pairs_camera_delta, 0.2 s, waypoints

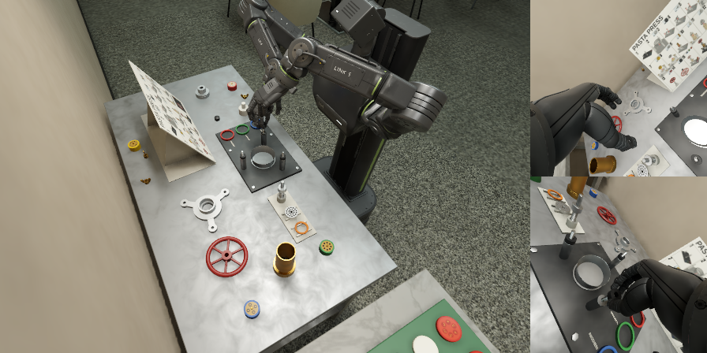R -4 -201 1144, 0 60 80, -60 64 -48, 14, tips 13 26 104, 20 52 105, 5 52 104, -8 36 46, -19 35 42. L 1 -178 854, 0 60 80, 95 -26 19, 60, tips 12 -3 104, 20 -76 105, 5 -75 105, -9 -34 56, -18 -33 50. Base. Camera 916, 0 -60 -80

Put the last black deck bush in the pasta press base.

R: position x=+0 y=+2 z=+2 grip=-13 thumb thumb_x=+1 thumb_y=+14 thumb_z=-4 index index_x=-2 index_y=-7 index_z=-2 middle middle_x=+0 middle_y=-5 middle_z=-2 ring ring_x=+0 ring_y=-1 ring_z=+1 little little_x=+0 little_y=+0 little_z=+0 | L: position x=+0 y=+0 z=+0 rotation rx=+0.3 ry=+0.2 rz=+0.0 grip=+1 thumb thumb_x=+0 thumb_y=+0 thumb_z=+0 index index_x=+0 index_y=+0 index_z=+0 middle middle_x=+0 middle_y=+0 middle_z=+0 ring ring_x=+0 ring_y=+0 ring_z=+0 little little_x=+1 little_y=+0 little_z=-1 | base forward=+0 left=+0 turn_left=+0.0
